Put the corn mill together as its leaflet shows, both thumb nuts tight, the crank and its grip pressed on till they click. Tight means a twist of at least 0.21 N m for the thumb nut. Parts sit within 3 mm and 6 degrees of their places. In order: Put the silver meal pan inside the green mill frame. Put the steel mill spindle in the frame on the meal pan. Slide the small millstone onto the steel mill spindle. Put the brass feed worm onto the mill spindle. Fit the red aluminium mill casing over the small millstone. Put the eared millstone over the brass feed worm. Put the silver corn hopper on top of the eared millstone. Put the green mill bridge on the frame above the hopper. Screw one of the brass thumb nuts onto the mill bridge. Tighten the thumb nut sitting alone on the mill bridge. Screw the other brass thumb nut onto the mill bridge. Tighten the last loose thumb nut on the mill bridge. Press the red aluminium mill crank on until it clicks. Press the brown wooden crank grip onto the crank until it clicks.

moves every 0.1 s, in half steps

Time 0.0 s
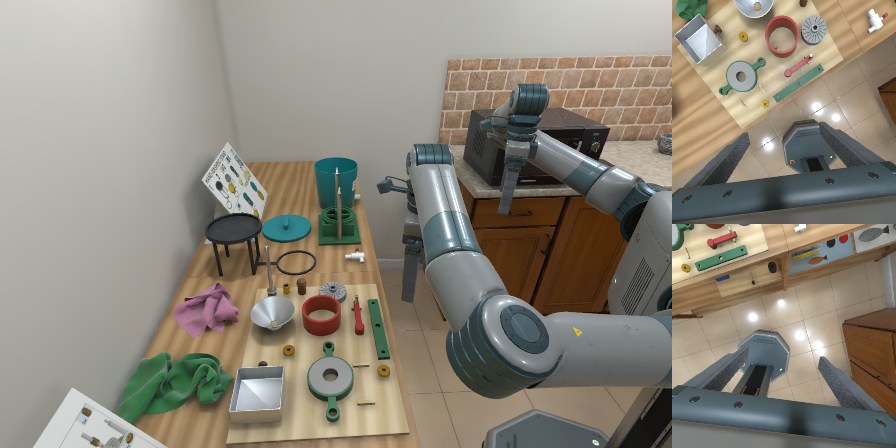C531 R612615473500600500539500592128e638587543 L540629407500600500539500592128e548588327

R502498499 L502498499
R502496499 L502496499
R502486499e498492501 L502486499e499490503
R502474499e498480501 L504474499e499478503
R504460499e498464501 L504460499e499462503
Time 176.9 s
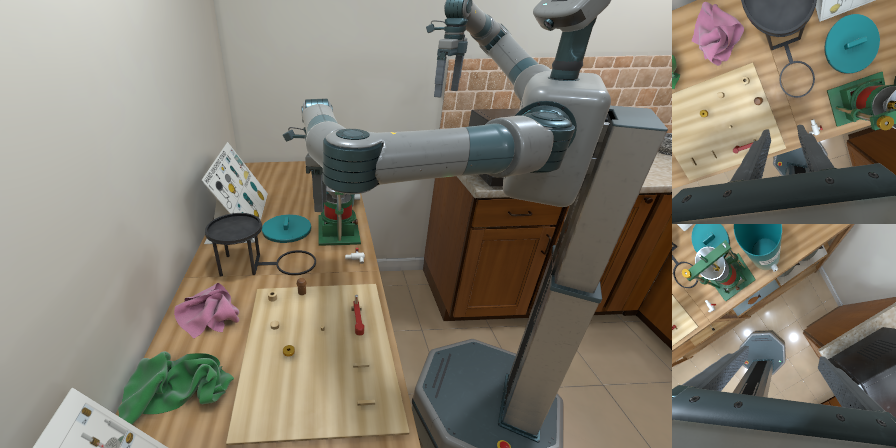C531 R597567591500600500563500577128e655528646 L485626486500600501512499599049e507559403

Re496504499 L470528375500450500500e540510407
L470536377500450500500
L470544379498450500500
L471554386498450500500
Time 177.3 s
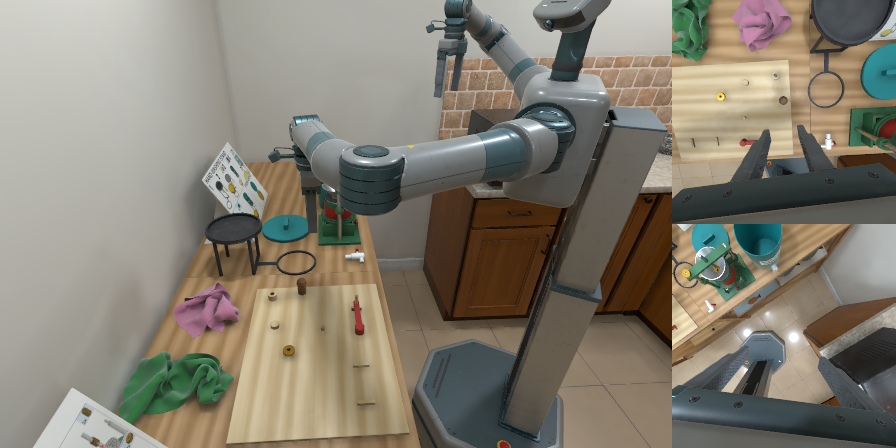C531 R597567591500600500563500577128e655528646 L480632466500600501483499599049e514561388

L472564388498450500500
L474572388500450500500
L476578388500452502500
L478582391500452502500
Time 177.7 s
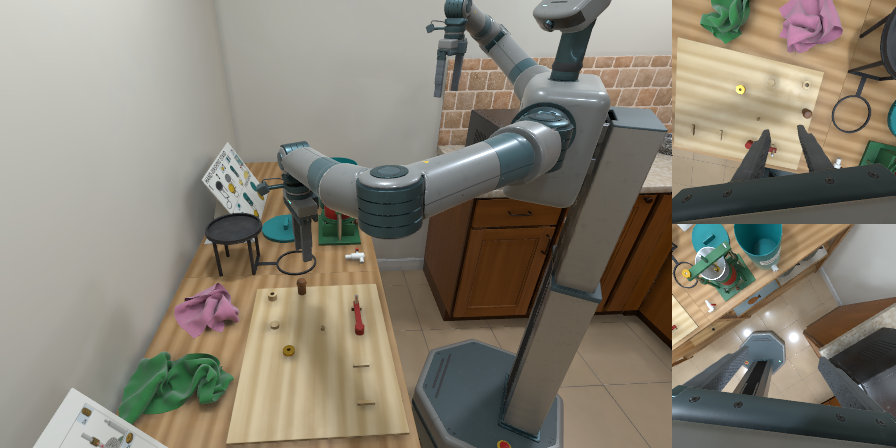C531 R597567591500600500563500577128e655528646 L475643448500600501457500590049e521566377

L480586393500450502500
L477586395500450502500
L475588394500450500500
L475588396500450500500e520514479
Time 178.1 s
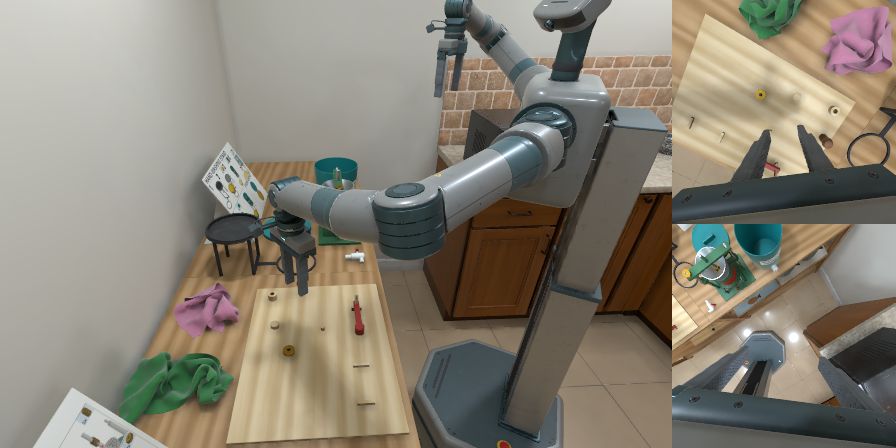C531 R597567591500600500563500577128e655528646 L471658431500600501433500575049e527570369

L475588398498450502500
L477582407498454502500
L482576416498460502500
L486564437500470502500
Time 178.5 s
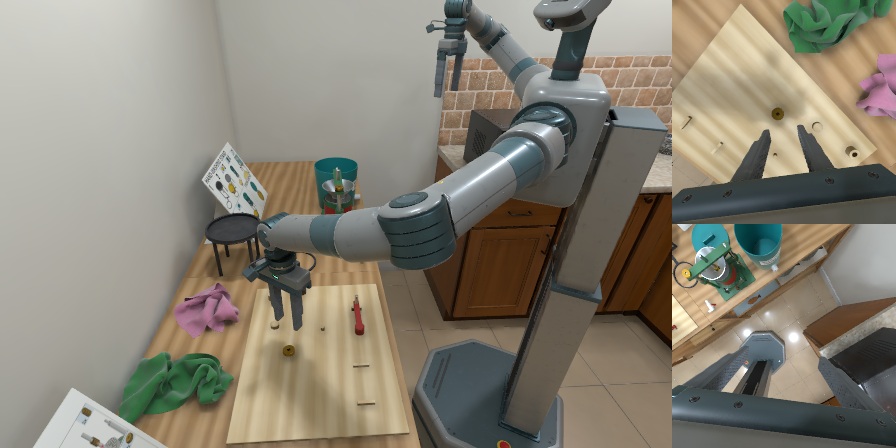C531 R597567591500600500563500577128e655528646 L466672416501600500416500554049e529572367

L494554461500482502500
L499534482
L501516494
hold
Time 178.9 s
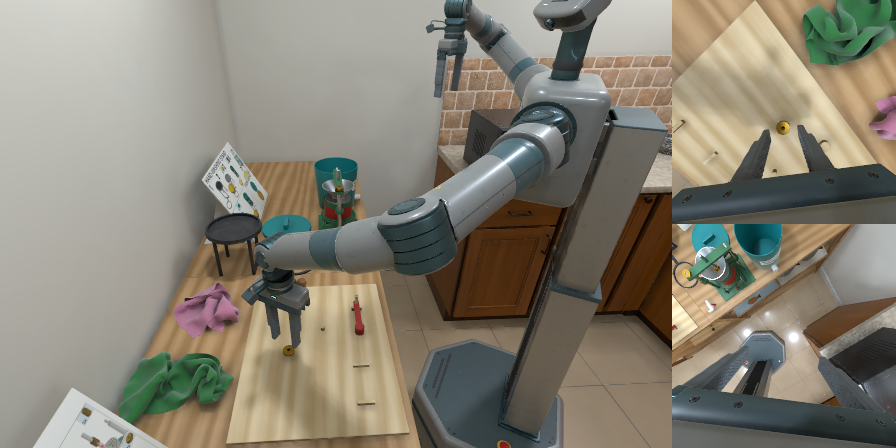C531 R597567591500600500563500577128e655528646 L465679411500600500412500548049e529574367

hold
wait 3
L502496502
L503496505
hold
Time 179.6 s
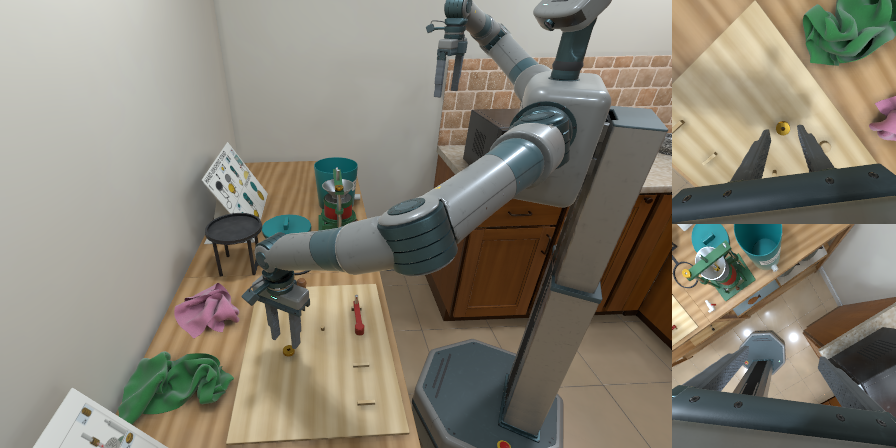C531 R597567591500600500563500577128e655528646 L465679411500600500412500548049e529574367

hold
hold
hold
L504512501500498500500
L506528501
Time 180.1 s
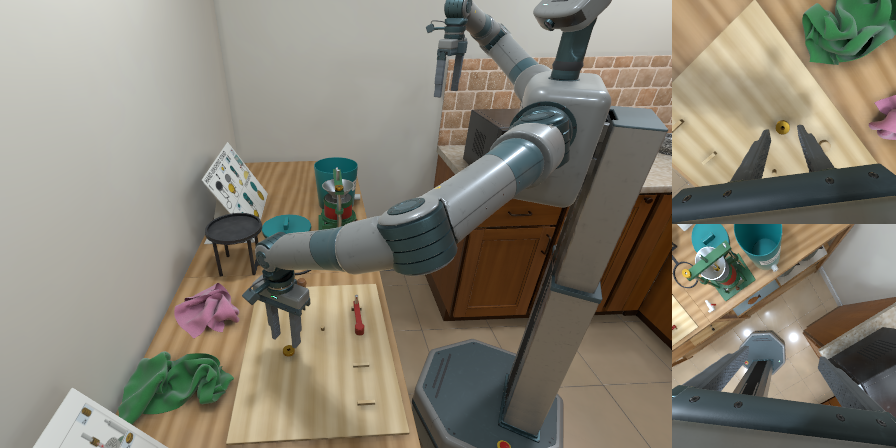C531 R597567591500600500563500577128e655528646 L465680411500600500412500548049e529574367

L508542503
L506546503
L506542503
L502534500
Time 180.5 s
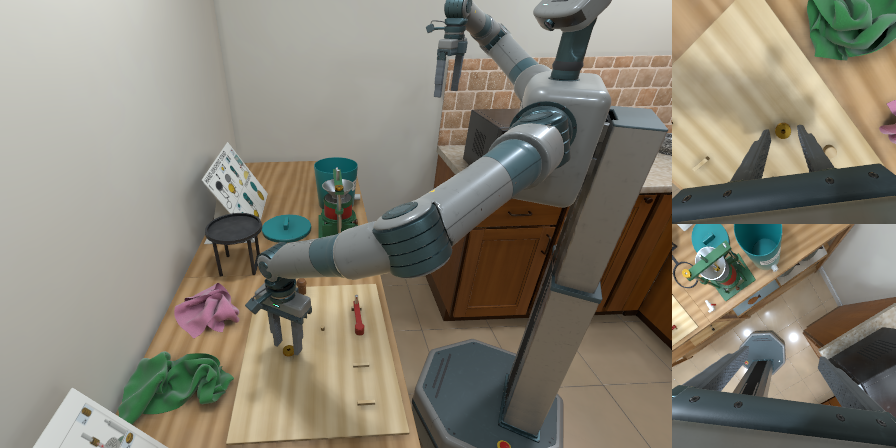C531 R597567591500600500563500577128e655528646 L466687411500600500412500547049e528577369

L502522498
hold
hold
L502498500500498500460
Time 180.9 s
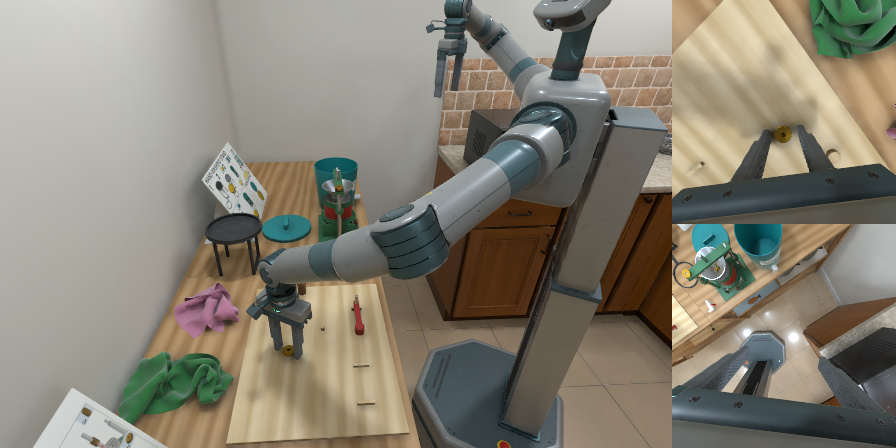C531 R597567591500600500563500577128e655528646 L466690411500600500412500547049e527578370

L502496500500498500460
L504496501500500500460
L502496500500500502471
hold
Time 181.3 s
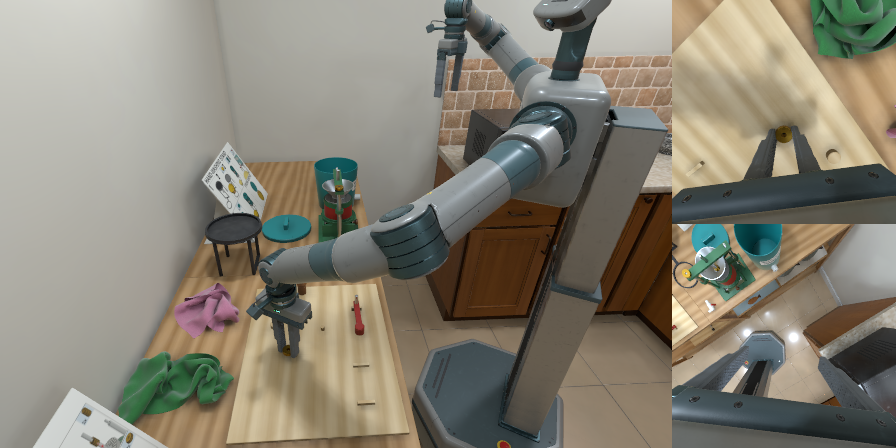C531 R597567591500600500563500577128e655528646 L466690411500600500411500546028e527578370

hold
L504498501500500500500
hold
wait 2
L502478500
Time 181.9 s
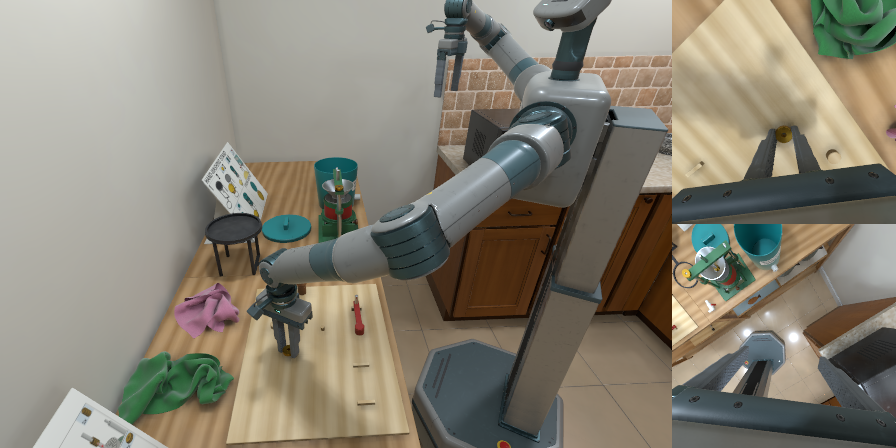C531 R597567591500600500563500577128e655528646 L466690411500600500411500546028e527578370

L503460505500498500500
L507440519500492500500
L511428540500484500500
L517420566500472500500
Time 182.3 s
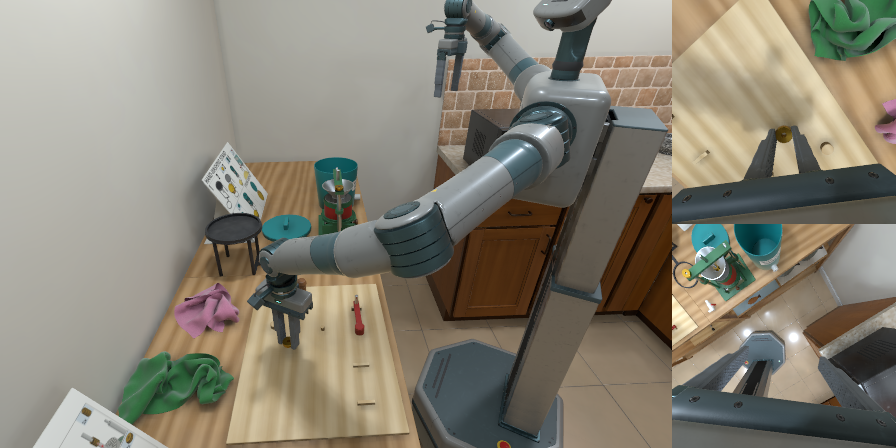C531 R597567591500600500563500577128e655528646 L467682414500600500410500543028e528576368

L522414587500464500500e484476513
L523410601500456500500
L524406608500454498500
L524404612500452498500
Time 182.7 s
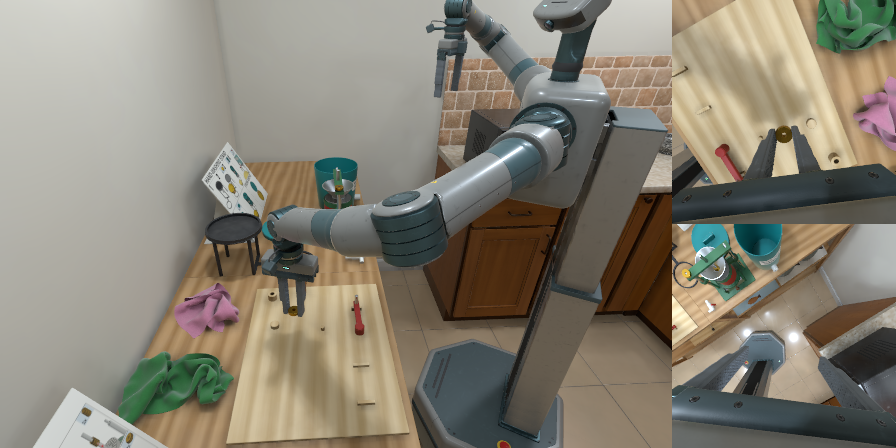C531 R597567591500600500563500577128e655528646 L470669429499600500402499522028e526572370

L523404613500452498500
L523408613500450500500
L524410612500450500500
L526410612500452500500e455474563
